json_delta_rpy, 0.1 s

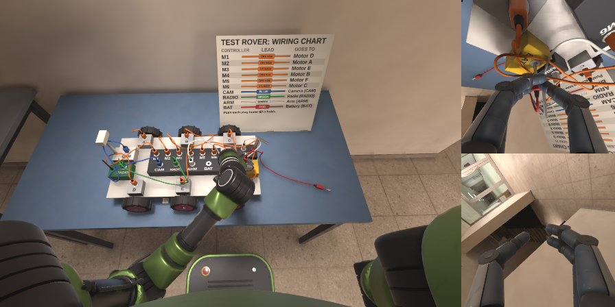R 107 -862 1209, 20 -87 -44, 39 49 -78, 26, tips 0 -22 146, 12 21 147, -12 21 147. L 467 -57 959, 48 -36 -80, 77 62 18, 0, tips 0 8 143, 12 4 141, -12 -14 147. Base. Head -1 60. Camera 98 -4 1648, 50 -1 -87, -3 -100 0

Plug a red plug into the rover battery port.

{"left": {"position": {"x": 0.5, "y": -0.4, "z": 2.8}, "thumb": {"thumb_x": 0.0, "thumb_y": 5.4, "thumb_z": 4.5}, "index": {"index_x": 0.0, "index_y": -3.8, "index_z": 2.7}, "middle": {"middle_x": 0.0, "middle_y": -4.0, "middle_z": 3.0}}}
